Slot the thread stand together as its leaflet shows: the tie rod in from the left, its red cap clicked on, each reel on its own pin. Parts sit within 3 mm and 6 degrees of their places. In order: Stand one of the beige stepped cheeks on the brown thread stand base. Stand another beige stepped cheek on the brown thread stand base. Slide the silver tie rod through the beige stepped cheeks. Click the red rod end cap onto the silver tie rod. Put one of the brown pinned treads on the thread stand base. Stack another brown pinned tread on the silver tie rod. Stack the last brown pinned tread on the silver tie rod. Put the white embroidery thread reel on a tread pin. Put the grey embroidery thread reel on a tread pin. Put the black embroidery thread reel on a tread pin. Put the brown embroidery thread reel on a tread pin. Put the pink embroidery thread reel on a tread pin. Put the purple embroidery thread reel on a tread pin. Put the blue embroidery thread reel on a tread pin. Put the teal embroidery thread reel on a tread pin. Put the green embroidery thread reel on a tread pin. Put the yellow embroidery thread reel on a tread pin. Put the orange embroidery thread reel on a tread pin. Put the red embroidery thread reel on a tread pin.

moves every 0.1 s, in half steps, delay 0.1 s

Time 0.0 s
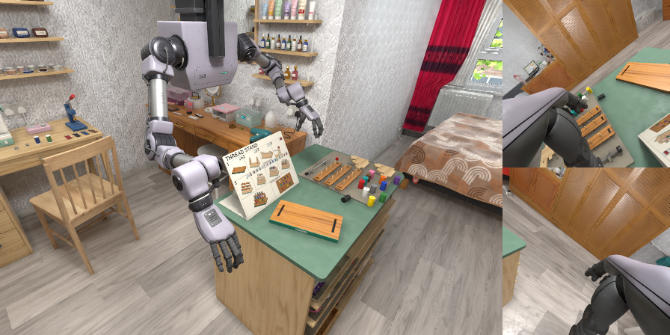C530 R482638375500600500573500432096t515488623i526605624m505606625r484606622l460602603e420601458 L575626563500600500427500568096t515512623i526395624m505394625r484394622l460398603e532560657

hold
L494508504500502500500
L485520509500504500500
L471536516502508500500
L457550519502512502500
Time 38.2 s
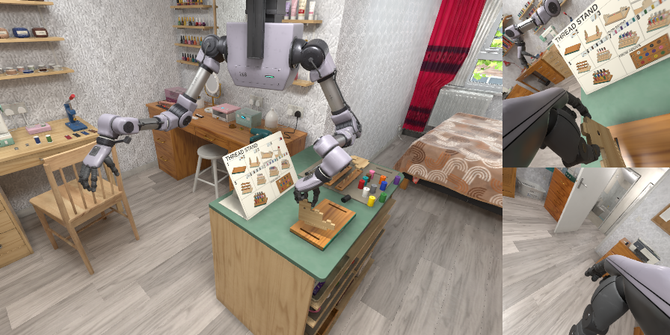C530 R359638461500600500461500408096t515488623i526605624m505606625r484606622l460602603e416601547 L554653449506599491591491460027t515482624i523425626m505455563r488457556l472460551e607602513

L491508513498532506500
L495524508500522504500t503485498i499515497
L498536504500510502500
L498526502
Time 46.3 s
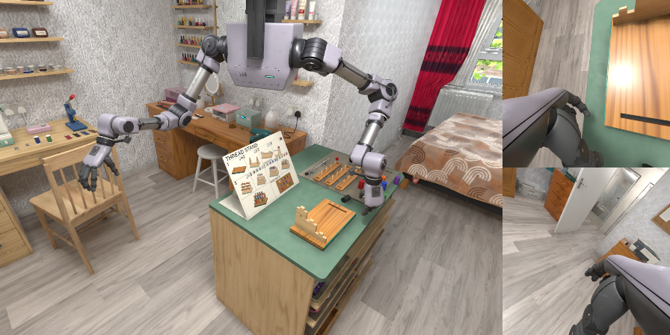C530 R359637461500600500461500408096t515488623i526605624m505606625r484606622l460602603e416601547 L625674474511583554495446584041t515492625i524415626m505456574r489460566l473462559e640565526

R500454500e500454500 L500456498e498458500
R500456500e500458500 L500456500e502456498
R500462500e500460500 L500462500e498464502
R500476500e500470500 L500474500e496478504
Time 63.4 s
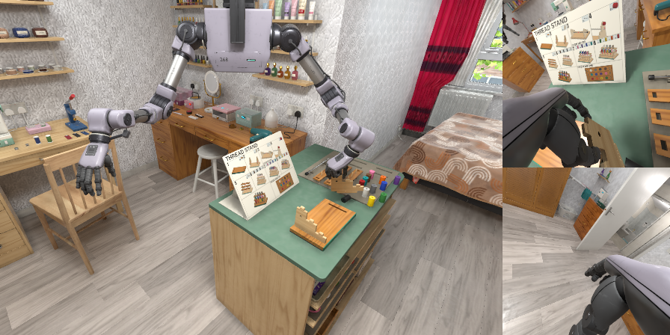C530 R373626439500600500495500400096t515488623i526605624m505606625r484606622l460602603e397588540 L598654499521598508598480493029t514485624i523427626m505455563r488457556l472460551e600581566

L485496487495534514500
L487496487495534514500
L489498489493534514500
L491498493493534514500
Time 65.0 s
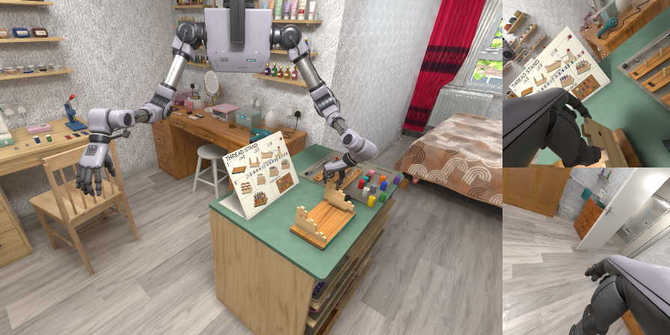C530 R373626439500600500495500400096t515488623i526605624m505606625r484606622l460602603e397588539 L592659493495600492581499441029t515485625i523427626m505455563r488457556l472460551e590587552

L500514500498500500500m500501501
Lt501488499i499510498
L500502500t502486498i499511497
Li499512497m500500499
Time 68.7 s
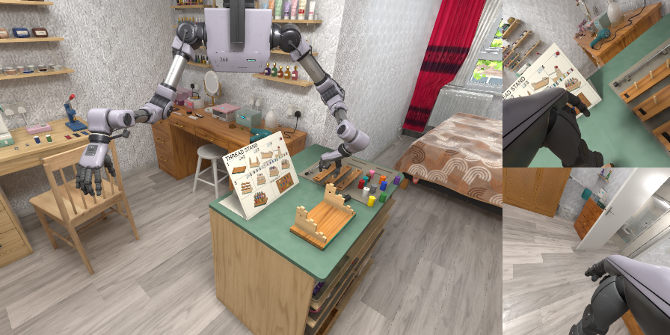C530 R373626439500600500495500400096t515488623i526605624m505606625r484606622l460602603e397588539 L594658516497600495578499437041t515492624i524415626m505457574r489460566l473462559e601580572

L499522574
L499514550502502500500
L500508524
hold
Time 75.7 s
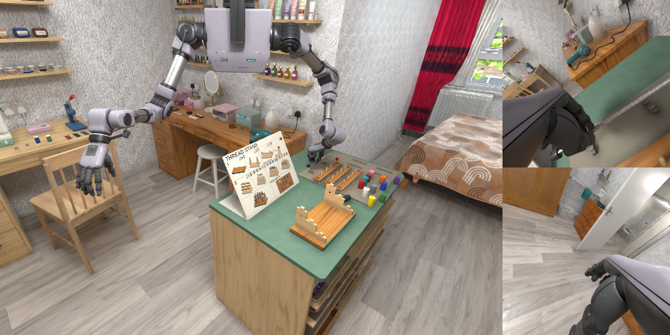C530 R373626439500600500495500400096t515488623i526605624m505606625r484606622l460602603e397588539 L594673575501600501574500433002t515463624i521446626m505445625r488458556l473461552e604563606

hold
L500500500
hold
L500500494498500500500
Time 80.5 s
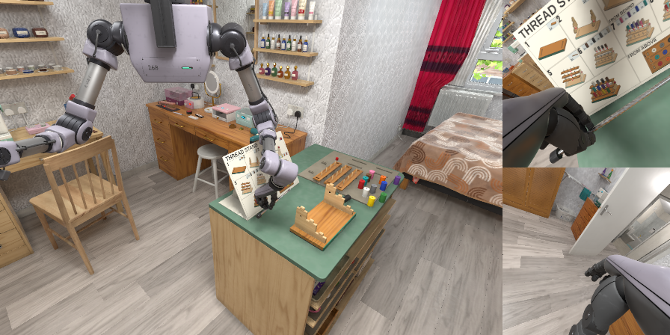C530 R327626366500600500504500400096t515488623i526605624m505606625r484606622l460602603e341588469 L520670463512599494579487440002t516463624i521446626m505445625r488457555l472460551e516596523

L488498435500504496500
L483496421500504496500
L482494415500504496500
L482496415500504494500
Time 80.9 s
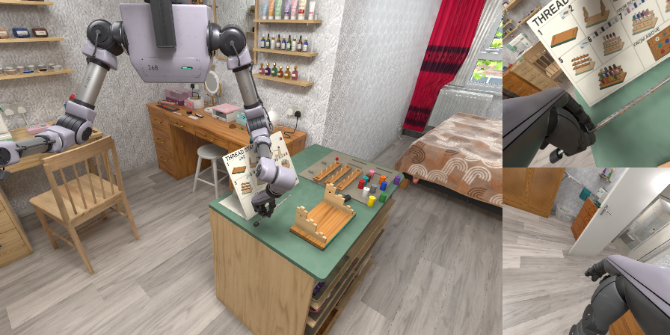C530 R327626366500600500504500400096t515488623i526605624m505606625r484606622l460602603e341588469 L517669449514599493577485438002t516463624i521446626m505445625r488457555l472460551e509599511

L482498413500502494500
L482498417498502494500
L486500417495504492500
L489500419495506492500
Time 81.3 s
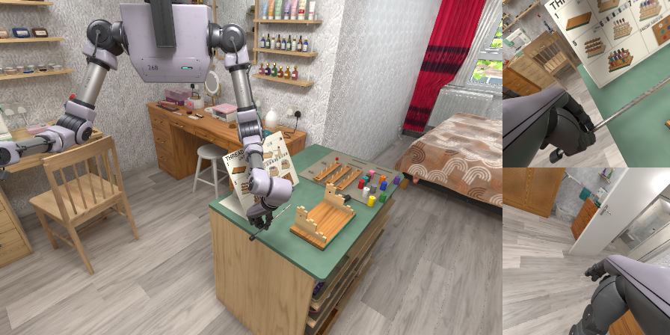C530 R327626366500600500504500400096t515488623i526605624m505606625r484606622l460602603e341588469 L514669430518598492575482437002t516463624i521446626m505445625r488457555l472460551e500599491

L492498416495506492500
L499498422495506492500
L502500444496506494500t502484494m500505498
L504502474496506496500
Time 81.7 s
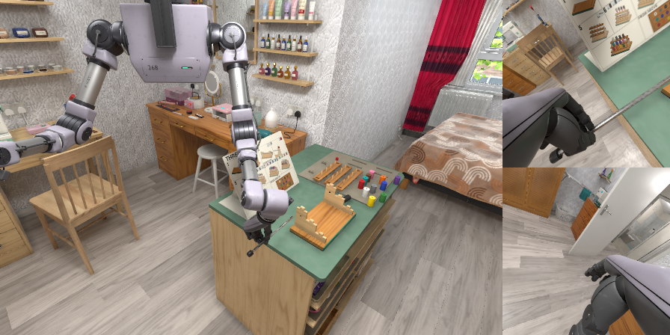C530 R327626366500600500504500400096t515488623i526605624m505606625r484606622l460602603e341588469 L513669413522597488571476434002t516463624i521446626m505445625r488457555l472460551e494593473

L510506497
L513508509
L511506509
hold
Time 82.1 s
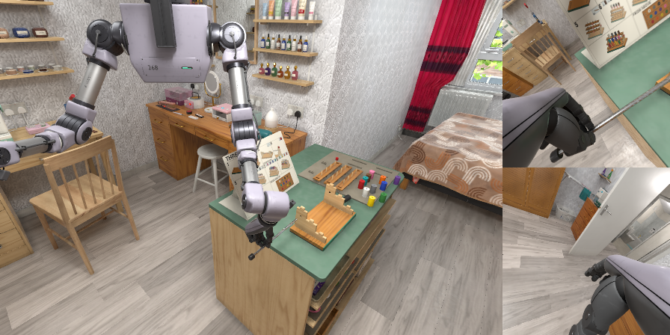C530 R327626366500600500504500400096t515488623i526605624m505606625r484606622l460602603e341588469 L515670412523596487570474433002t515463624i521446626m505445625r488457555l472460551e495592470

hold
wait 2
L498500502
hold
hold
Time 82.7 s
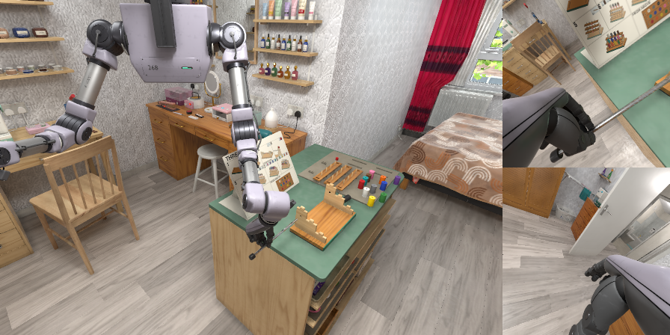C530 R327626366500600500504500400096t515488623i526605624m505606625r484606622l460602603e341588469 L515670412523596487570474433002t515463624i521446626m505445625r488457555l472460551e495592471

hold
L506498506
L513498511
L515500513
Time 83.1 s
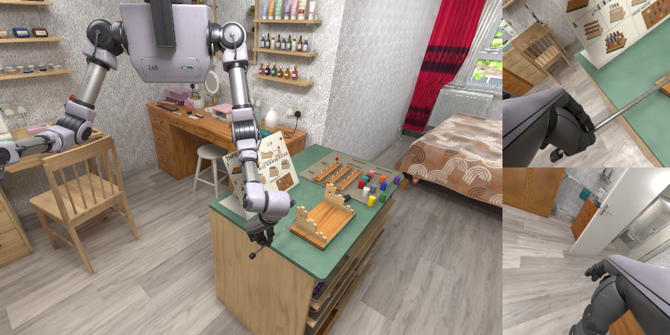C530 R326626366500600500504500400096t515488623i526605624m505606625r484606622l460602603e341588469 L515670413523596487570474433002t515463624i521446626m505445625r488457555l472460551e495592471

L515500511
L513498511
L513498511
L509500509
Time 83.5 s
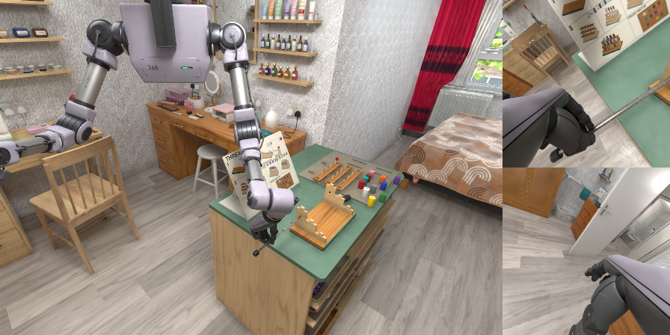C530 R327626366500600500504500400096t515488623i526605624m505606625r484606622l460602603e341588469 L518670416523596487570474433002t515463624i521446626m505445625r488457555l472460551e497593474

L509500509
hold
hold
hold
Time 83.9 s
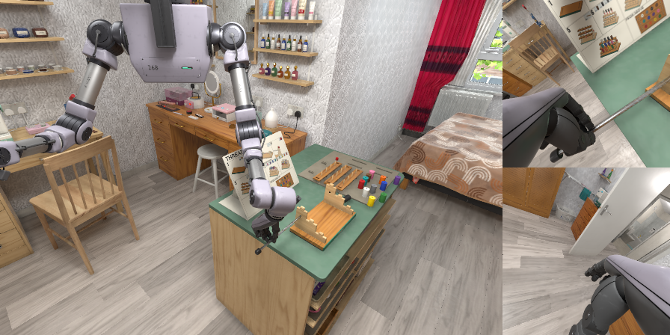C530 R327626366500600500504500400096t515488623i526605624m505606625r484606622l460602603e341588469 L520670418523596487570474433002t515463624i521446626m505445625r488457555l472460551e499594476

hold
hold
L509500509
L519500521
L532500534
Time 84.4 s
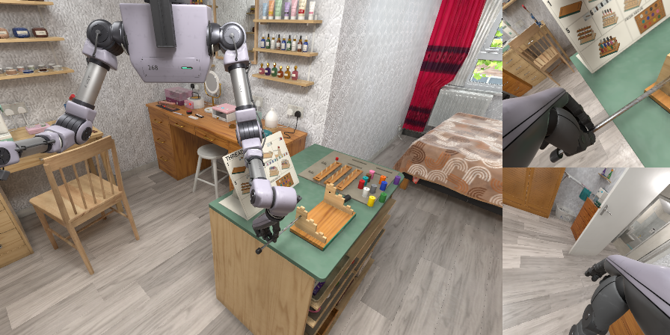C530 R326626366500600500504500400096t515488623i526605624m505606625r484606622l460602603e341588469 L521670419523596487570474433002t515463624i521446626m505445625r488457555l472460551e499594477

L541500543
L547500549
L549500551
L550500553
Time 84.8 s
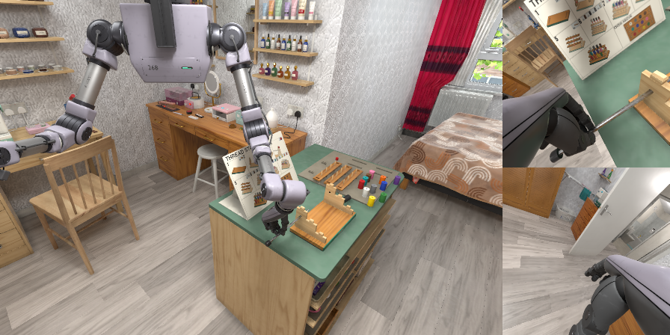C530 R327626366500600500504500400096t515488623i526605624m505606625r484606622l460602603e341588469 L530670428523596486570474433002t515463624i521446626m505445625r488457555l472460551e506596485

L550500553
L550500553
L549500551
L543500545
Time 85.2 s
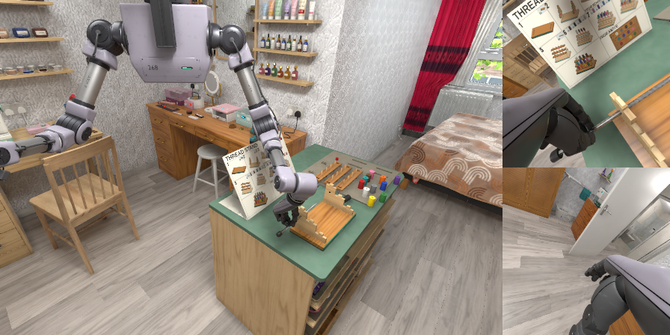C530 R327626366500600500504500400096t515488623i526605624m505606625r484606622l460602603e341588469 L541670440523596487570474433002t515463624i521446626m505445625r488457555l472460551e516595496

L534500536
L519498521
hold
hold
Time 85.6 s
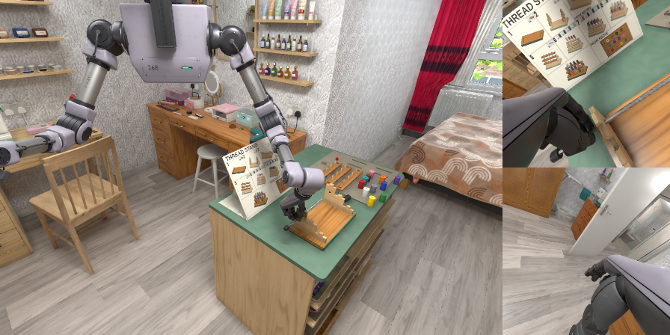C530 R327626366500600500504500400096t515488623i526605624m505606625r484606622l460602603e341588469 L547670446523596487570474433002t515463624i521446626m505445625r488457555l472460551e522593503

hold
Lt502485495
Lt501493498i500505498m500503499
Lt500500499i500499500m500499500
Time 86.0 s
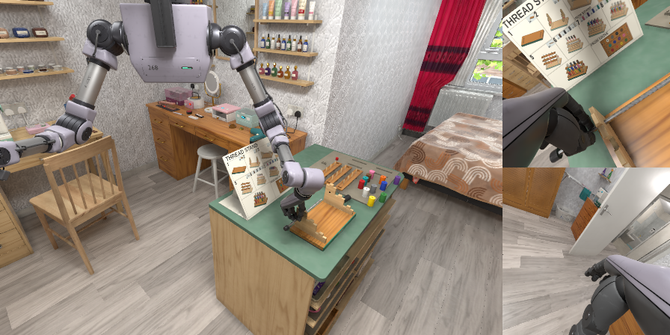C530 R327626366500600500504500400096t515488623i526605624m505606625r484606622l460602603e341588469 L547670446523596487570474433003t515463624i521446626m505445625r488457555l472460551e522593503

Lt500501500
Lm500499500
Li500499500m500499500
Lt500501500m500498500
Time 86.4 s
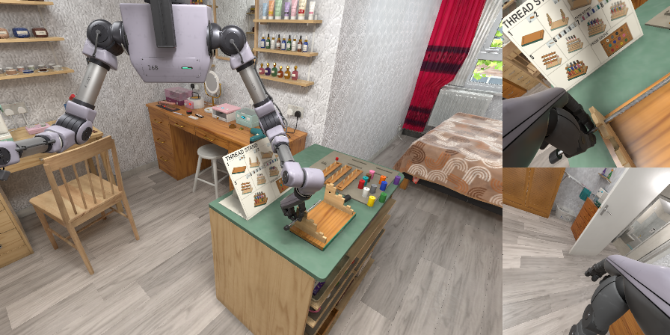C530 R327626366500600500504500400096t515488623i526605624m505606625r484606622l460602603e341588469 L547670446523596487570474433006t515465624i521444626m505444625r488457555l472460551e522593503

Lt500505500i501494500m500494500r500501501l500500501
Lt500509500i501490499m500491500r500501505l500501504
Lt500509500i501490499m500491500r500503506l501502505
Lt500505500r500502507l501502506
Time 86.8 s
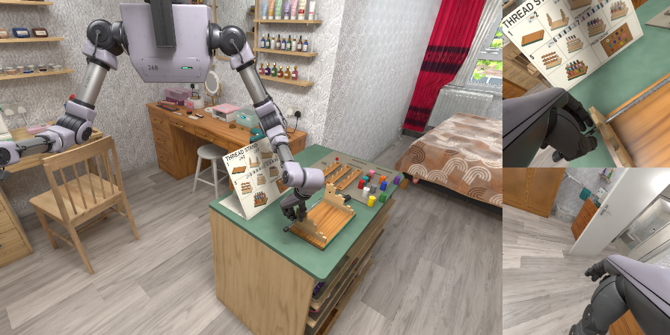C530 R327626366500600500504500400096t515488623i526605624m505606625r484606622l460602603e341588469 L547669446523596487570474433020t515472624i522436625m505436625r488458559l473461553e522593503

Lt500501500r500501505
Lr500500504l500500503
hold
Ll500500501
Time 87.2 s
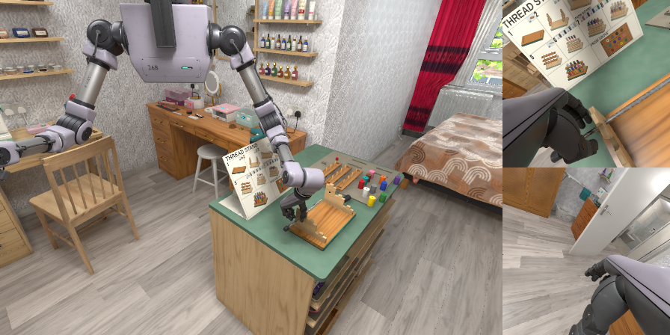C530 R327626366500600500504500400096t515488623i526605624m505606625r484606622l460602603e341588469 L547670446523596487570474433027t515474624i522432625m505432625r489460565l473462559e522593503

hold
hold
L500474500
L502446502
L509436509500500502500
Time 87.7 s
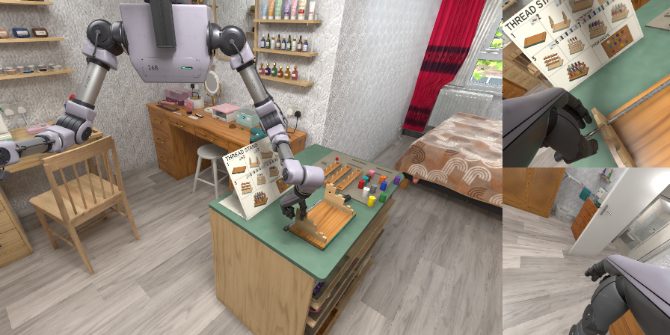C530 R326626366500600500504500400096t515488623i526605624m505606625r484606622l460602603e341588469 L547665446523596486570474433027t515474624i522432625m505432625r489460566l473462559e523593504

L516444523500502504500t500501500m500499500
L537466544498502504500
L558488562498502504500t500502500i500498500m500498500
L573504573498500504500
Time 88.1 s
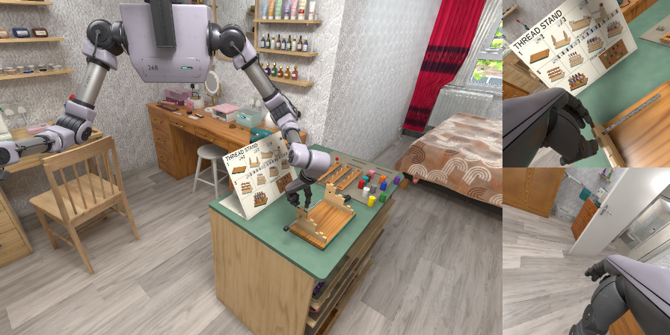C530 R326626366500600500504500400096t515488623i526605624m505606625r484606622l460602603e341588469 L553656453521597485569474433028t515475624i522432625m505431625r489460566l473462559e535586513

L577512577498500504500
L571512569496500502500
L558512558494502502500
L534522536
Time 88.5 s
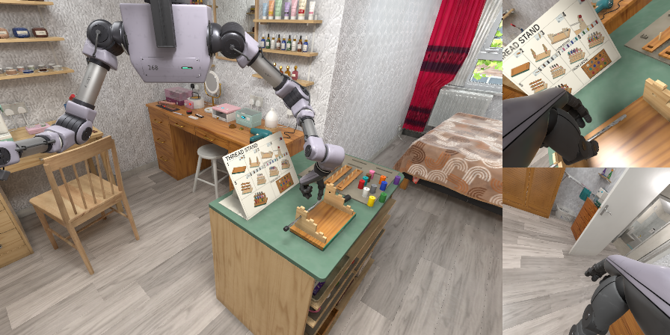C530 R327626366500600500504500400096t515488623i526605624m505606625r484606622l460602603e341588469 L569658468520597483570474433031t515476624i523430625m505430625r489460566l473462559e548571524

L513532515
L500524502
hold
hold
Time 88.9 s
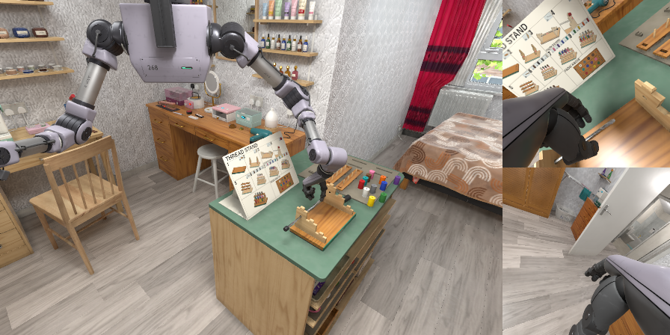C530 R326626366500600500504500400096t515488623i526605624m505606625r484606622l460602603e341588469 L572663471518597482569474433031t515476624i523430625m505430625r489460566l473462559e548571524

hold
L498514500
L500528500502498500500
L500532500
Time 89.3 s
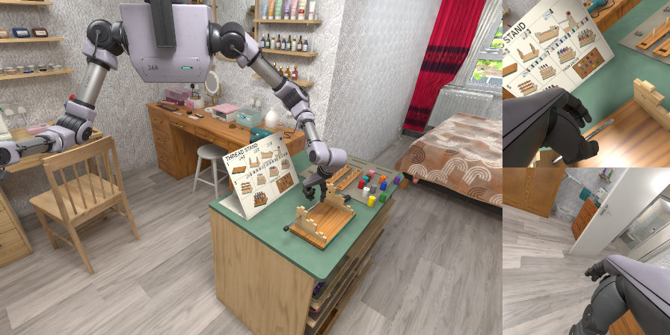C530 R327626366500600500504500400096t515488623i526605624m505606625r484606622l460602603e341588469 L572665472519597482569474433031t515476624i523430625m505430625r489460566l473462559e547573524

L500526500500500498500
L500514502
hold
hold
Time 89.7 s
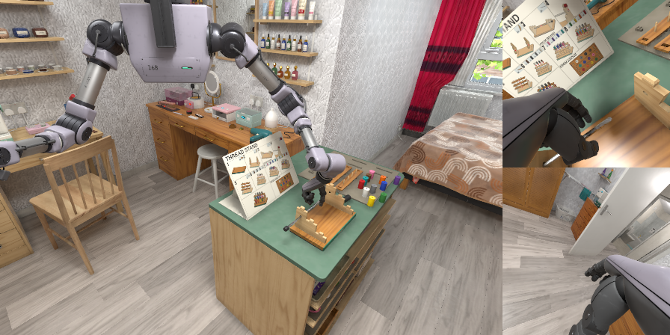C530 R327626366500600500504500400096t515488623i526605624m505606625r484606622l460602603e341588469 L572670472519597483570474433031t515476624i523430625m505430625r489460566l473462559e543577521

L500500500t500498500i500501500m500501500
Lt500495500i500504500m500505500
hold
Lt500496500i500504500m500505500
Lt500496500i500504500m500505500
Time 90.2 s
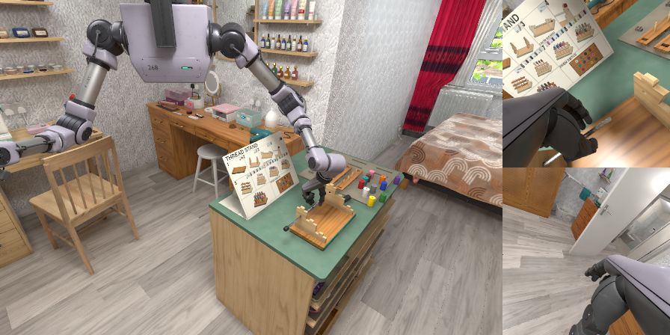C530 R327626366500600500504500400096t515488623i526605624m505606625r484606622l460602603e341588469 L572670472519597483569474433022t515472624i522434625m505435625r489460566l473462559e543577521

Li500504500m500505500
Lt500496500i500504500m500505500
Lt500496500i500504500m500505500
Lt500496500i500504500m500505500
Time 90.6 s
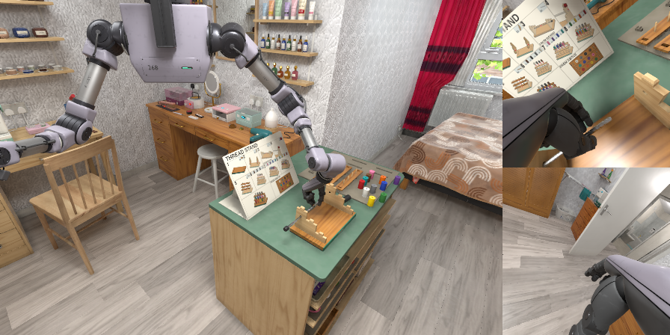C530 R327626366500600500504500400096t515488623i526605624m505606625r484606622l460602603e341588469 L572670472519597483569474433013t515467624i522438625m505441625r489460566l473462559e543577521

Lt500496500i500504500m500505500
Lt500496500i500504500m500505500
Lt500501500i500505500m500500499
L502500502i500505500m500500499
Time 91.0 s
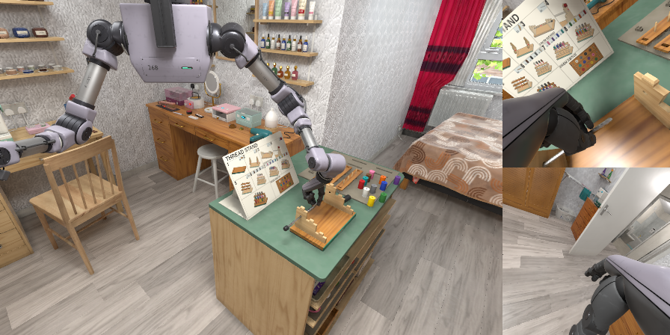C530 R327626366500600500504500400096t515488623i526605624m505606625r484606622l460602603e341588469 L572670472519597483569474433005t515465625i521443625m505445626r489460566l473462559e543577521

L509500509i500505500
L515500517t500493498i500501499m500503499
L522500525t501487496i500502498m500505498r500500498l500500498
L526500526500500502500t502483494i500504497m500507497r500500497
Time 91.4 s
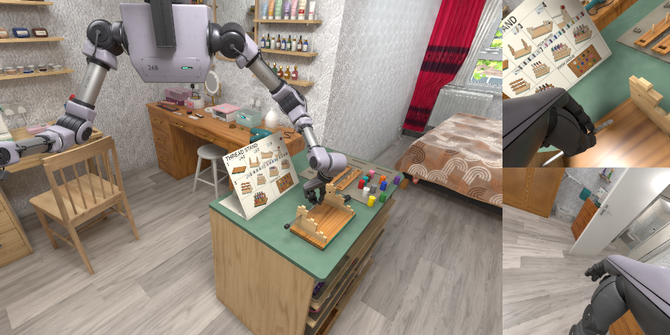C530 R327626366500600500504500400096t515488623i526605624m505606625r484606622l460602603e341588469 L574670474519597482569474433004t515465624i521446625m505446625r489460566l473462559e544576522

L528500528t502485495i500506497r500500497l500500497
L528500528t501487496i499507498m500507497r500500497
L526500528r500500497l500500498
L522500525r500500497l500500498
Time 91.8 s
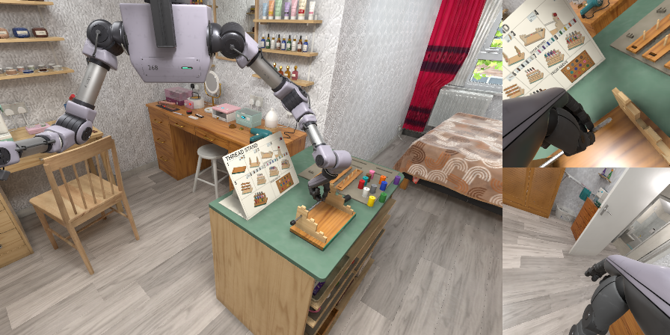C530 R327626366500600500504500400096t515488623i526605624m505606625r484606622l460602603e341588469 L580670480519597483570475433002t515462624i521446625m505446625r489460562l473462556e547573524

L513500513
L506500504t502487496r500499497l500499498
hold
hold
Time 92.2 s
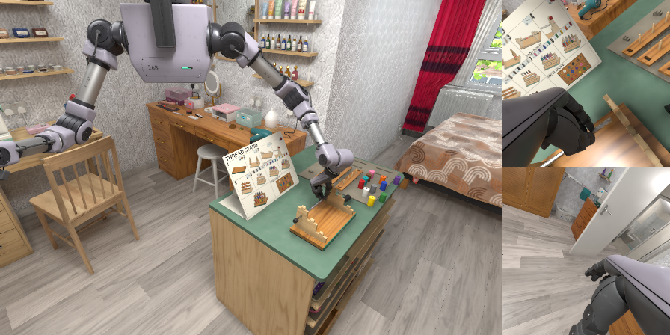C530 R327626366500600500504500400096t515488623i526605624m505606625r484606622l460602603e341588469 L582670483519597483570475433001t515463624i521446625m505446625r488459558l473462553e548572524

L502498506500498500500m500507496r500499498l500499498
L505496512
L509498515
L509500513
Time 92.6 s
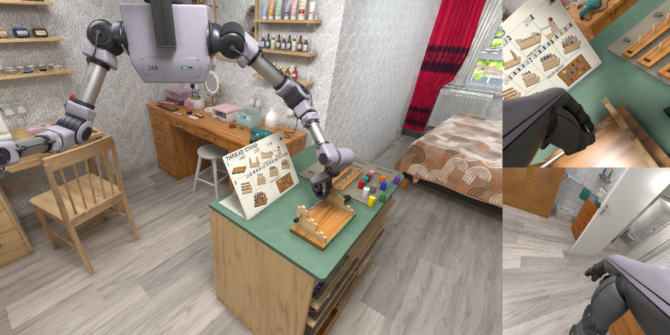C530 R327626366500600500504500400096t515488623i526605624m505606625r484606622l460602603e341588469 L583669484519597483570475433000t515459623i521448625m505449623r488458556l472461551e549571525

L509500509t501491497m500503500r500499500l500499499
L509500507
L506500506
Lt501490497i500506498m500503499
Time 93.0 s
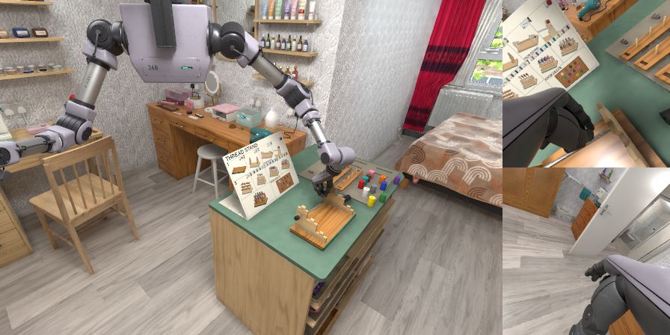C530 R327626366500600500504500400096t515488623i526605624m505606625r484606622l460602603e341588469 L585669486519597483570475434000t515457623i521448625m505451624r488457556l472460551e549570525

Lt501490496
Lm500504498
hold
Lt501497499i500501499m500498500r500501502l500501502
Lt500510501i501490501m500487502r500501505l501502505
Lt500518502i501489500m500482502r500503507
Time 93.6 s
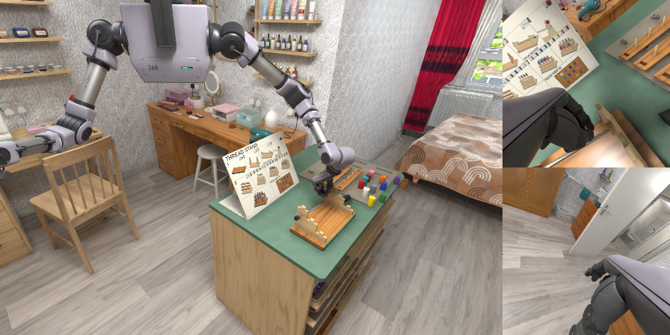C530 R327626366500600500504500400096t515488623i526605624m505606625r484606622l460602603e341588469 L585669487519597483570475434000t515457623i521446625m505449624r488458557l472461552e549569525

Lt500518501i501485500m500483501r500502507l500501505
Lm500491500r500501505l500501505
Lr500500503
hold
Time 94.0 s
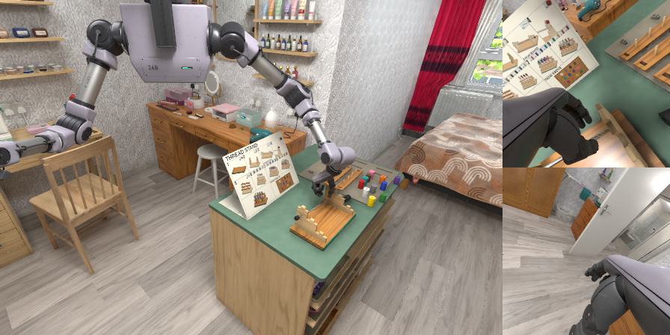C530 R327626366500600500504500400096t515488623i526605624m505606625r484606622l460602603e341588469 L585669487519597483570475434029t515475624i522431625m505431625r489460565l473463559e549569525

hold
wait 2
L502480500498500498500
L500458500
L492448499500500504500
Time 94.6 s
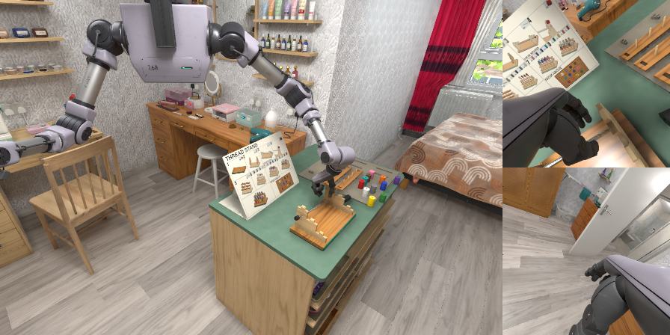C530 R326626366500600500504500400096t515488623i526605624m505606625r484606622l460602603e341588469 L585668486519596482570474434031t515476624i523430625m505431625r489460566l473463560e551567527

L477448491503502508500
L457452483503506512500
L438456476503508514500
L428462473503506516500
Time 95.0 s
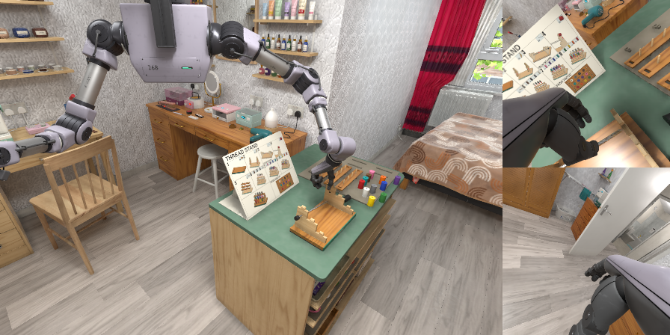C530 R327626366500600500504500400096t515488623i526605624m505606625r484606622l460602603e341588469 L580657485515597483570477432031t515476624i523430625m505431625r489460566l473463560e559554529

L430468475505506516500
L445476480503504512500
L459484485501502510500
L480492493500502506500
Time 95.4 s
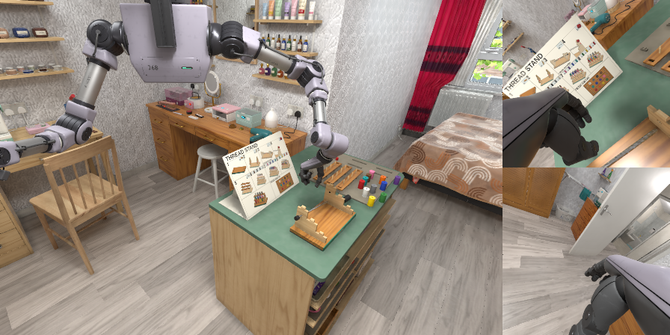C530 R326626366500600500504500400096t515488623i526605624m505606625r484606622l460602603e341588469 L566650480505599485569486429031t515476624i523430625m505431625r489460566l473463560e562548527

hold
hold
hold
B501504501
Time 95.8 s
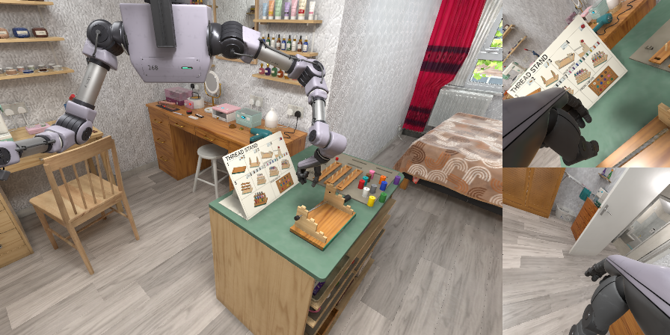C530 R327626366500600500504500400096t515488623i526605624m505606625r484606622l460602603e341588469 L563649479502599485568487428031t515476624i523430625m505431625r489460566l473463560e562547527

B504514504
L502500500 B507528508
B511541511
L504498500 B514550514
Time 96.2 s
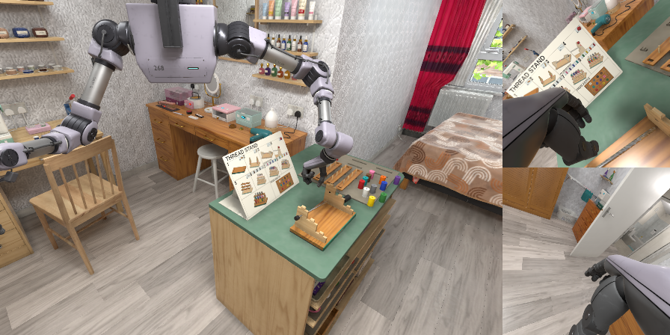C530 R337626363500600500506500400096t515488623i526605624m505606625r484606622l460602603e347588466 L571649479503599485569487429031t515476624i523430625m505431625r489460566l473463560e567548527

B516556515
B516555515
B514551514
B512544513
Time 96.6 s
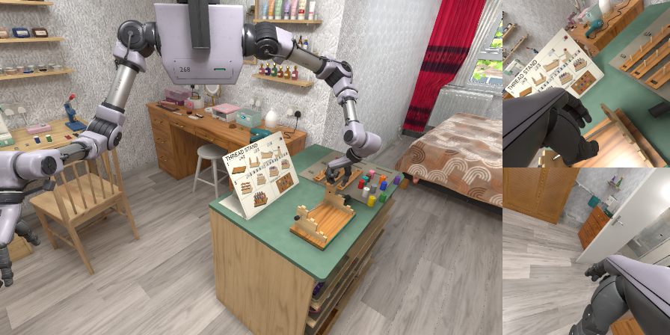C530 R368626353500600500510500401096t515488623i526605624m505606625r484606622l460602603e373588458 L597649480503599485573488432031t515476624i523430625m505431625r489460566l473463560e590548528

B509531509
B505518505
hold
hold
